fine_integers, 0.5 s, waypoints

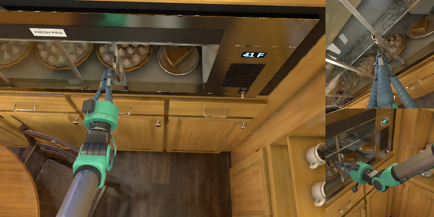R 924 32 511, 98 0 -17, 0 -100 0, 2. Camera 488 -158 1349, 35 0 -94, 3 -100 1
92396,3231,51090,-24059,-47,-20164,182

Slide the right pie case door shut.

92575,2883,50991,-24072,-43,-20170,0
